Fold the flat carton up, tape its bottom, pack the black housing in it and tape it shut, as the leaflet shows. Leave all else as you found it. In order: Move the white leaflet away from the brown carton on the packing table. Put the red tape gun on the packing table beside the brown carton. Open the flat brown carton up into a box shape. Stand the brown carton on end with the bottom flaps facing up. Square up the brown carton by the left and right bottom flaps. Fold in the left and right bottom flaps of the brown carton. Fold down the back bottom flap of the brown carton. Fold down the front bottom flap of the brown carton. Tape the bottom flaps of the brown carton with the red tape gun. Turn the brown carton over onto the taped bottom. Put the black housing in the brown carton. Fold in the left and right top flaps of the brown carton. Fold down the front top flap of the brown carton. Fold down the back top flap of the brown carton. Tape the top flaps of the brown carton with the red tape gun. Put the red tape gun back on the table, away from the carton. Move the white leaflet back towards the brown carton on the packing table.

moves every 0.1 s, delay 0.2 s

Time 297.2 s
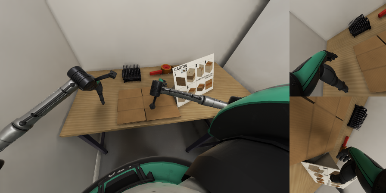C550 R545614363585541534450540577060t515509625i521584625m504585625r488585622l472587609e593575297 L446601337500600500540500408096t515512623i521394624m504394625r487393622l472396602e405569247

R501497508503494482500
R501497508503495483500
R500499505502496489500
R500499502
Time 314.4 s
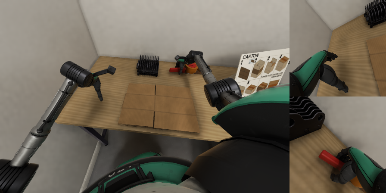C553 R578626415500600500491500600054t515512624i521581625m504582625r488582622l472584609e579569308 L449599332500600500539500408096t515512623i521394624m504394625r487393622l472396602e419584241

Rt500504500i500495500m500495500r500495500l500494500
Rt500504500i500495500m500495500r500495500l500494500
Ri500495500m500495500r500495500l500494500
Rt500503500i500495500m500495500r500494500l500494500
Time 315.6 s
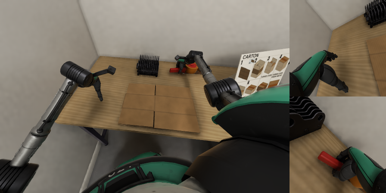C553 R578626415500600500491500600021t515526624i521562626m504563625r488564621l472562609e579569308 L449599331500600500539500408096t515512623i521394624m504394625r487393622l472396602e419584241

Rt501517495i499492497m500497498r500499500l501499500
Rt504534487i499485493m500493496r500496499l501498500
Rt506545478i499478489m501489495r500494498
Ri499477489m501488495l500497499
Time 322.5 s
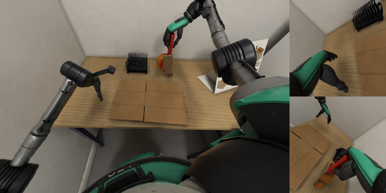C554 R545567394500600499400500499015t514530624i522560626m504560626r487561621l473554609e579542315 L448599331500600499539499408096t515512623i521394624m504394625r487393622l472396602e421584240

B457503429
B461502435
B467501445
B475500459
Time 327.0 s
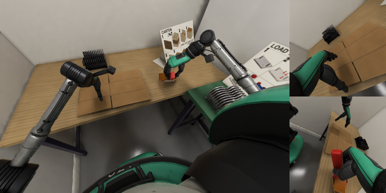C554 R545594349501600501400501499015t515530624i520561626m503559625r488559620l473554609e611567283 L449599331500600500539500408096t515512623i521394624m504394625r487393622l472396602e419584241

R500534482
R500534485
R500533488
R500529491
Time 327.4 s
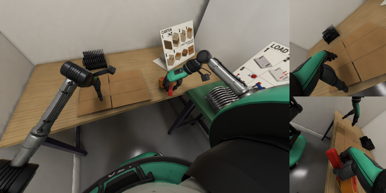C553 R545608341501600501400501499015t515530624i520561626m503559625r488558620l473554609e612572273 L449599332500600500539500408096t515512623i521394624m504394625r487393622l472396602e419584241

R499525493
R499519495i500471486m501487494r500499500l500498499
R500514497
R500511498499500501500
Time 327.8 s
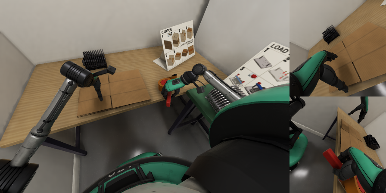C553 R545620337501600500400501499015t515529624i519561626m503558624r488557620l473555609e611575269 L449599331500600500539500408096t515512623i521394624m504394625r487393622l472396602e419584241

R500509498m502489495r500498500
R500505499
R500502499499499500500
Rt501541480r500497499
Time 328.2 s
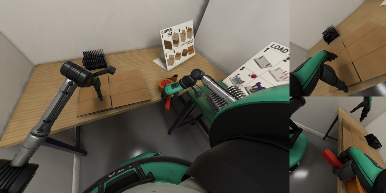C553 R545624336500600500400500500015t516529624i520561626m504558624r488556620l473554608e611576268 L449599332500600500539500408096t515512623i521394624m504394625r487393622l472396602e419584241

hold
R499499500t500532488i499478491m500492497r500498500
Rt500512497i500492498m500497499r501500500
Rt500499500i501501500m500501500r500501500
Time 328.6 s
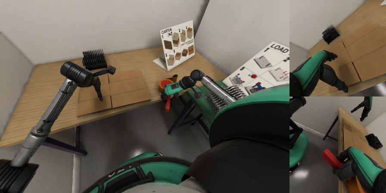C553 R545624336500600500400500499015t516529624i520561626m505558624r488555620l473554608e611576268 L449599331500600500539500408096t515512623i521394624m504394625r487393622l472396602e419584241

Ri501502500r500502500l500502500
Rt500499499i500502500m500502500r500503500l500503500
Rt500499499i500502500m500502500r500504500l500503500
Rt499496499i500506499m500506500r500508500l499507500
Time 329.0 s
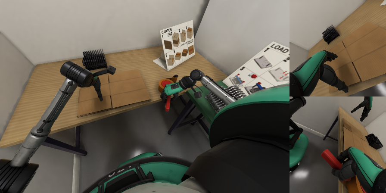C554 R545624336500600499400500499020t517526625i520563626m505560624r488556620l473555608e611576268 L449599331500600500539500408096t515512623i521394624m504394625r487393622l472396602e419584241

Rt499492500i501510499m500512501r500511501l498515501
Rt499491500i501512499m500514501r500512501l499518501
Rt499494501r499512501l500514501
Rm499505500l501509500
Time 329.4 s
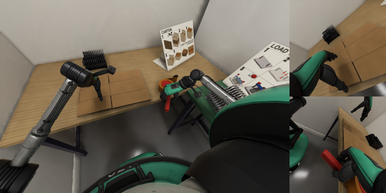C553 R545624336500600499400500499035t516520624i521571625m505569625r488567621l472567609e611576268 L449599331500600500539500408096t515512623i521394624m504394625r487393622l472396602e419584241

Ri500501500
Rt500501500r500502500
hold
Ri500499500
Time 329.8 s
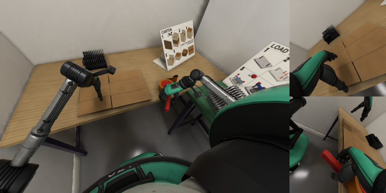C553 R545624336500600499400500499045t515517624i521577625m504576625r487577622l473579609e611576268 L449599331500600500539500408096t515512623i521394624m504394625r487393622l472396602e419584241

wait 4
R501500500
hold
hold
hold
R499482500t500495500i500505500m500505500r500505500l500505500 L490502502t500495501i500505501m500506500r500506500l500504502
R498464501 L480503504500501500500t500489501i500511501m500511500r500511500l500508504
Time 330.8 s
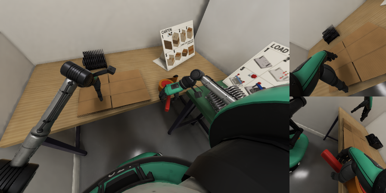C553 R545624336500600499400500499045t515517624i521577625m504577625r487577622l473579609e611576268 L449599331500600500539500408096t515512623i521394624m504394625r487393622l472396602e419584241

R499455500 L474504505t500488501i500513501m500512500r500512500l500507504
R500458500500502500500m500502500 L474504505500502500500t500488500i500512500m500512500r500512500l500505502
R495470509500508500500t500497500i500503500m500503500r500503500l500503500 L475505505t500492500i500506500m500507500r500506500l500506503
R489484519500515500500 L476504505t500488500i500505500r500506500l500507503
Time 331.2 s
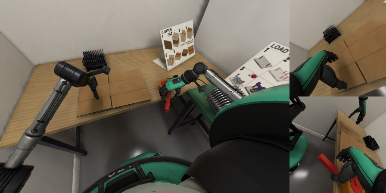C553 R545610336500600500400500499054t515512624i521581625m504581625r487582622l473584609e613572271 L441600333500600499538500408078t515500624i521407626m504406625r488405622l472403606e416583238

R486492525500519500500 L476504506501501500500t500498500i500501500m500502500r500502500l500508502
R486495526500520500500 L476504506501502500500t500496500i500502500r500504500
R486496525500520500500 L475505504t501480498i500511500m500507500r500503500
R485497525500520500500 L476505503500501500500t499500500i500501500m500502500r500502500
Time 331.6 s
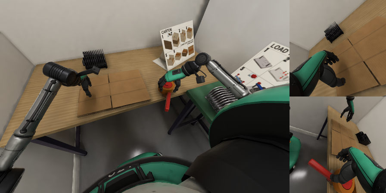C554 R540603345500600499403500524059t515510624i521584625m504584625r487585622l473587609e611571276 L429602336500600500536500407063t515491624i521413626m504412625r488413622l472414609e412582236

R484498524501520500500 L476505504500501500500t500506500i500499500m500502500r500501500
R484500523501519500500 L476505505500501500500
R484501523501519500500 L476505506500501500500t500504500
R484502524501520500500 L476505506500502500500
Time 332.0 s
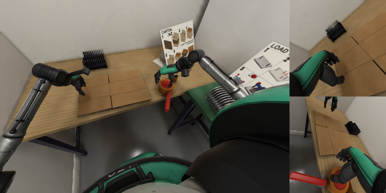C553 R534603354500600499412501547059t515510624i521584625m504584625r487585622l473587609e606573282 L420604337500600500535500406058t515489624i521416626m504415625r488415622l472414609e410581235

R485503524501520500500 L475505505
R484504524501520500500 L475505505501501500500
R484505524501520500500 L476505505501501500500
R483506525501519500500 L476504505
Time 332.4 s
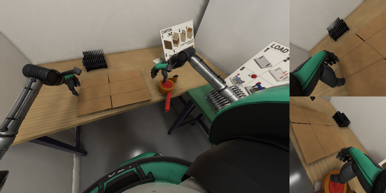C553 R527604365500600499431501573059t515510624i521584625m504584625r487585622l473587609e598577288 L409607340500600500533500405060t515491624i521416626m504416625r488415622l472414609e408579235

R484509524501519500500 L475504505500501500500
R484510523501520500500 L475503505
R484511523501520500500 L475504505500501501500
R485509523501518500500 L477503504501501501500
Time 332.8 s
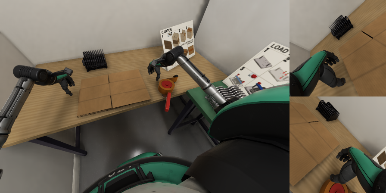C554 R520607375500600500454500589059t515510624i521584625m504584625r487585622l473587609e587580294 L399609342500600500531499405060t515491624i521416626m504416625r488415622l472414609e406577236

R491506515500512500500 L486502502501501500500
hold
R500501500 L500499499
hold
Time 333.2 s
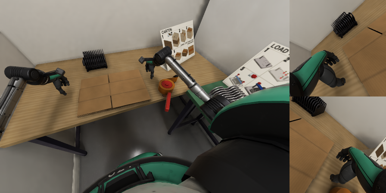C554 R516609382499600499471500596059t515510624i521584625m504584625r487585622l473587609e579582297 L392610343500600500530500405060t515491624i521416626m504416625r488415622l472414609e406575236

hold
hold
R498517499 L500516500
R497534498 L501531500
